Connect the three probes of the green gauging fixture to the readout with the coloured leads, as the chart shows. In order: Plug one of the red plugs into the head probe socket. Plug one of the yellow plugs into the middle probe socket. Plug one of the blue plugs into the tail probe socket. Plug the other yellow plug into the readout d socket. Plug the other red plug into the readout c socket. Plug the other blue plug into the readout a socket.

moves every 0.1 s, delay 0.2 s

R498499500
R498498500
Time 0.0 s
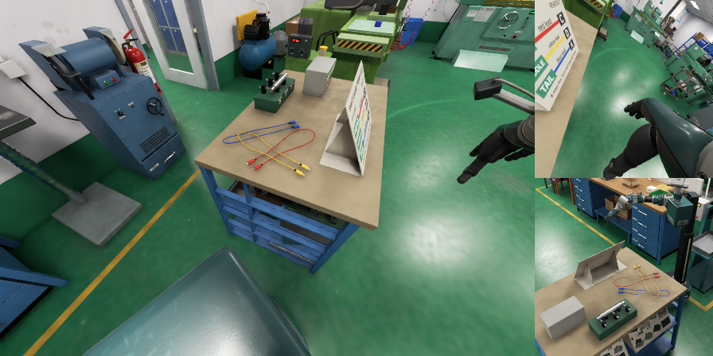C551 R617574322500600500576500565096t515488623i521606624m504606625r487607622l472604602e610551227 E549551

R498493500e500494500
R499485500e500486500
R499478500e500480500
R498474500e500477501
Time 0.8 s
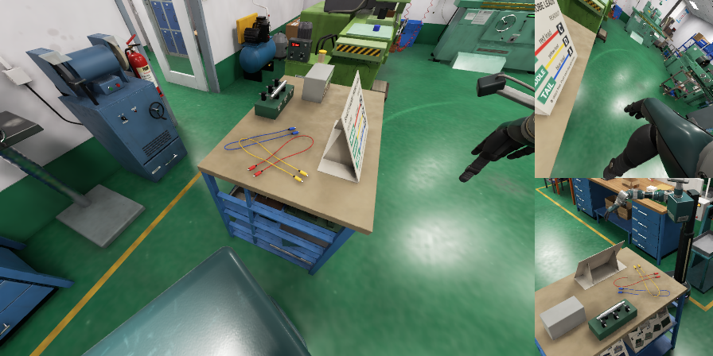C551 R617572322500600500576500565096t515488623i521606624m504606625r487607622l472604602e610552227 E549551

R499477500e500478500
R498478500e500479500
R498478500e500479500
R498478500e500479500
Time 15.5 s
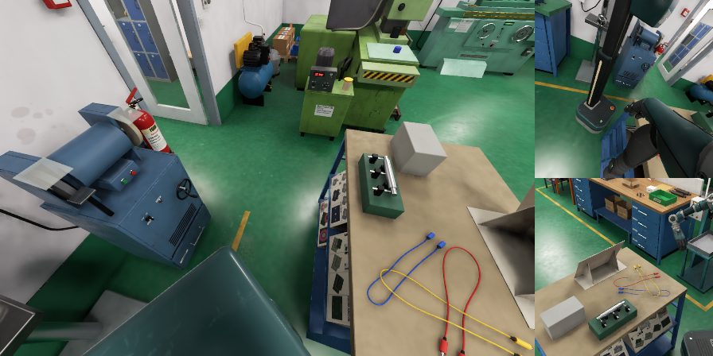C551 R609623174489598486422500563096t515488623i521606624m504606625r487607622l472604602e574535136 E549551

B557544500
B554542500
B550539500
B546536500
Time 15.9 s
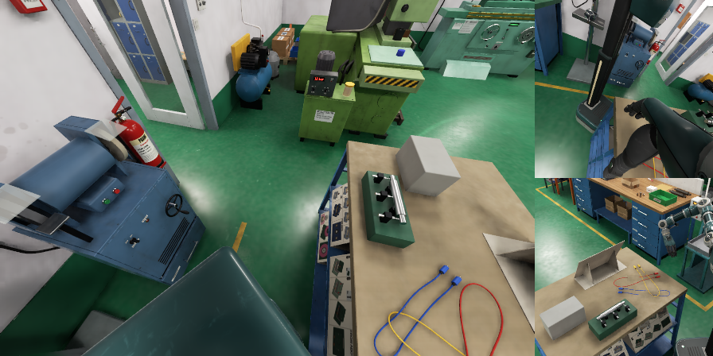C551 R609623173489598486422500563096t515488623i521606624m504606625r487607622l472604602e574535135 E549551

B541531500
B534526500
B527521500
B519515500
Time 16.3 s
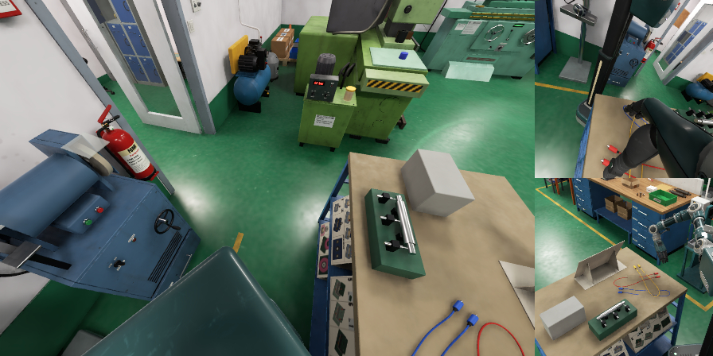C551 R609623173489598486422500563096t515488623i521606624m504606625r487607622l472604602e574535135 E549551

B512509500
hold
hold
hold
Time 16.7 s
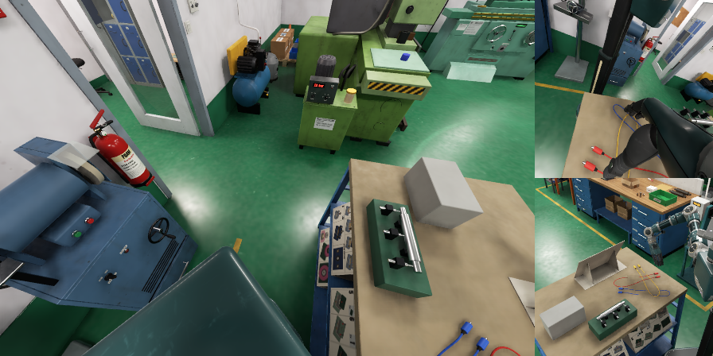C551 R609623173489598486422500563096t515488623i521606624m504606625r487607622l472604602e574535134 E549551

hold
hold
hold
E489500
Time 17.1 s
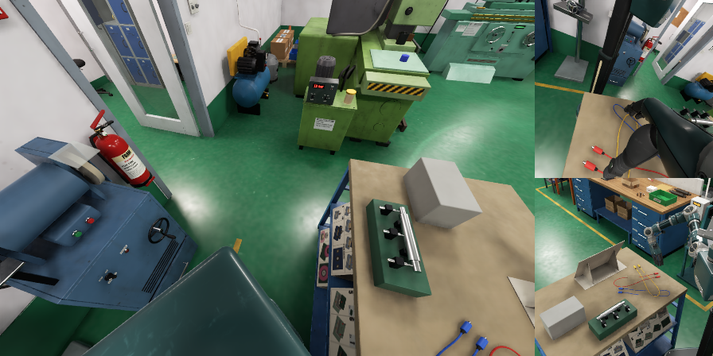C551 R609623173489598486422500563096t515488623i521606624m504606625r487607622l472604602e574536136 E549551

E466500
E435501
E401501
E373502
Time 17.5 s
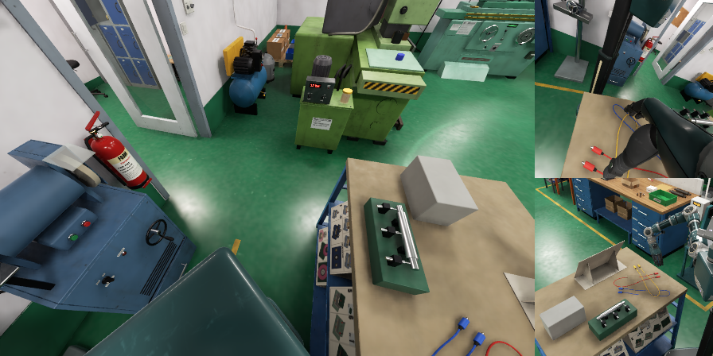C551 R612623178489598486420500560096t515488623i521606624m504606625r487607622l472604602e578536138 E547551

E351502
E340502
E339502
E349502
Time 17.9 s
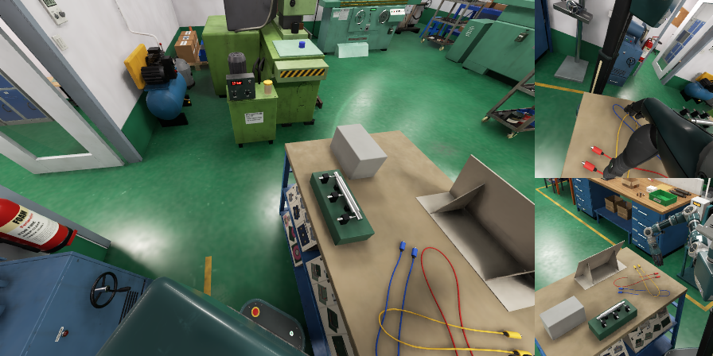C552 R625623233497598483402500518096t515488623i521606624m504606625r487607622l472604602e612535183 E520551

E368502
E397501
E432501
hold
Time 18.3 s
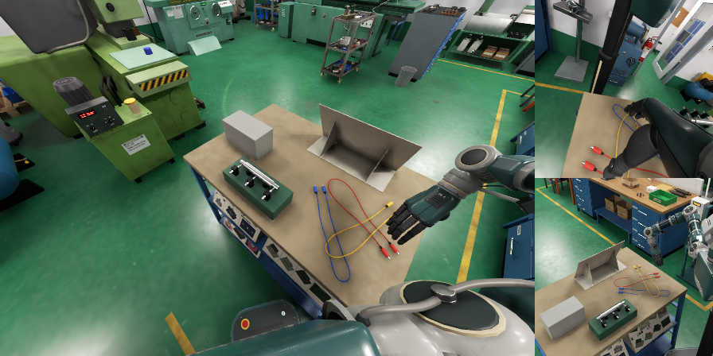C552 R601622307508598484410500456096t515488623i521606624m504606625r487607622l472604602e621535260 E484552

hold
hold
hold
hold
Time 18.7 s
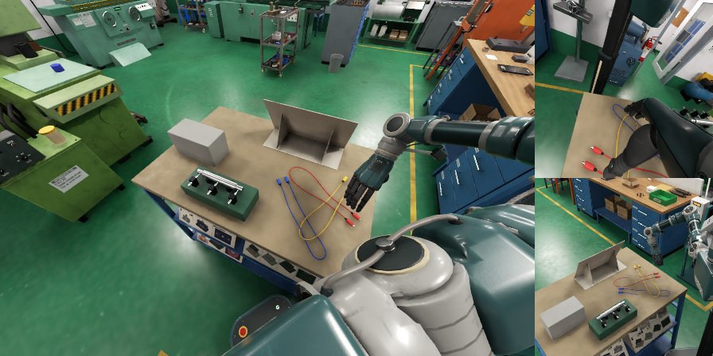C552 R581622329511598486423500436096t515488623i521606624m504606625r487607622l472604602e611535287 E470552

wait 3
Ri501500500r500489501l500498501
Ri502500500m501500500r500458494l502476507
Ri502500500m502500500r502437467l506446496
Rm502500500r503449447l507439468
Rr502476456l504462454
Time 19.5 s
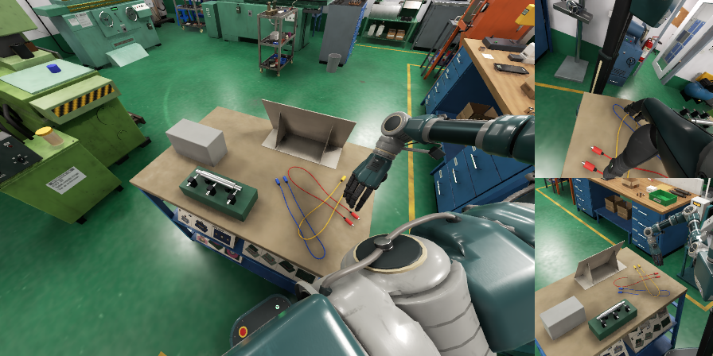C552 R580622329511598486423500436096t515488623i522605624m504606625r487591622l472598605e611535287 E470552

Rl502489463
Rr500500496l500500484
Ri501498501r500501495l501500495
R500503499t500506501i501491501m500494500r500501496l500500498
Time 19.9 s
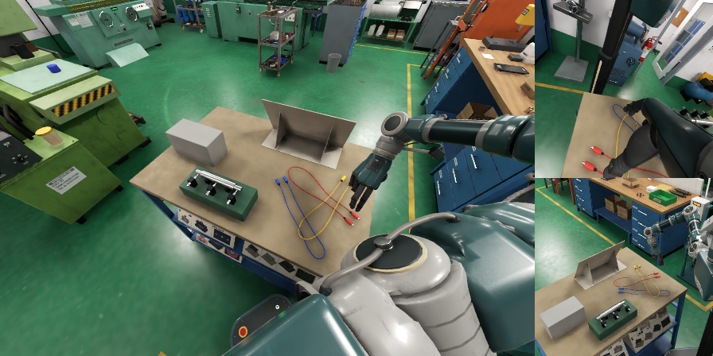C552 R580622329511598486423500436096t515488623i523606624m506606625r490539571l478539565e611535287 E470552

R500509499t500511501i500486501m500488500
R500518498t500511501i500488500m500488500
R501525496501501501500t500512500i500490500m500488500
R502529495t500513500i500489500m500488500
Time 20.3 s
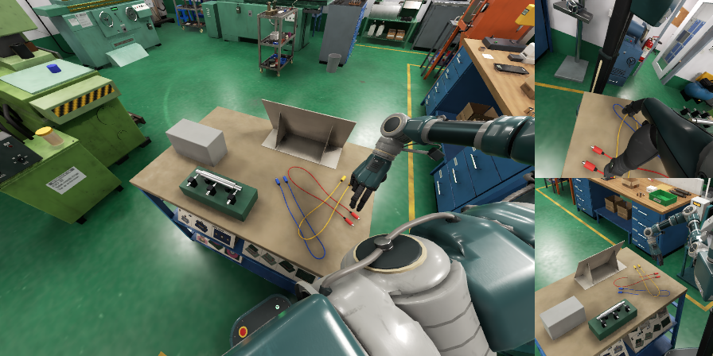C552 R581625329511598486423500436085t515496624i524594626m506598625r490540566l478539560e611537289 E470552

R502530496t500513500i500488500m500488500
R501530497501501500500t500513500i500489500m500488500
R502531497502501500500t500511500i500488500m500488500
R502530497t500510500i500495500m500489500
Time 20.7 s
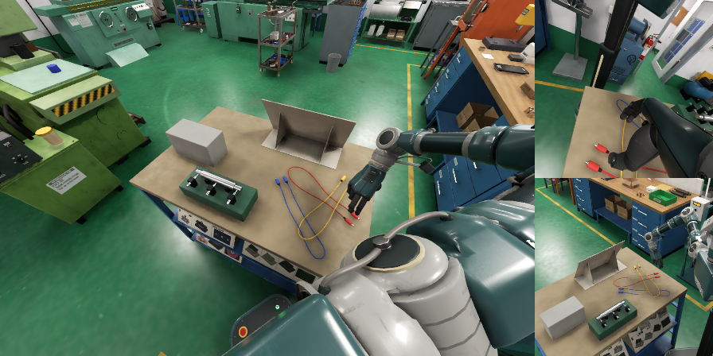C552 R581635328510599487423500436059t515509624i524582626m506585625r490540566l478539560e610540291 E470552

R502529498502500501500t500508500i500495500m500495500
R501525498t500502500m500496500
R501519497501501501500t500499500i500499500m500499500
R501512497t500504499i500496499m500496499r500500499l501500499
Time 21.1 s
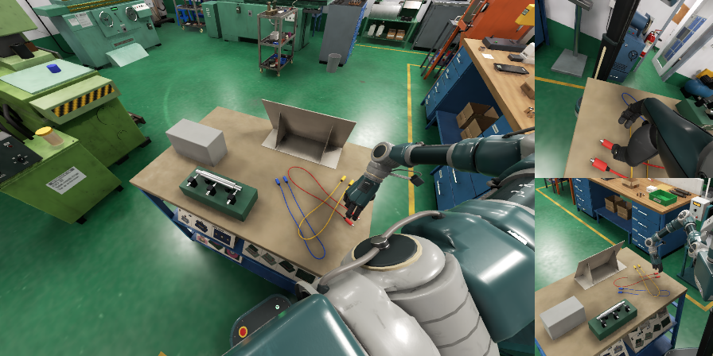C552 R583649327509599489422500437034t515522624i524572626m506572625r490540566l478539560e609546295 E470552

Rt500502500i500499500m500499500r501500500l501500500
Rt500504500i500497500m500498500r500500499
Rt500499500i500501500m500501500r500500501
Rt500499500r499500500
